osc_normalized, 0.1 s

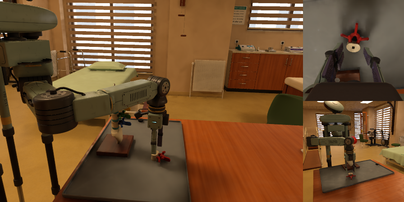R 684 86 64, -1 0 -100, 9 -100 0, 52. Base. Camera 874 -642 501, -26 91 -32, 96 29 2

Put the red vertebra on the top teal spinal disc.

[0.004, 0.002, -0.010, 0.000, 0.000, 0.000, 0.13, 0.000, 0.000, 0.000]
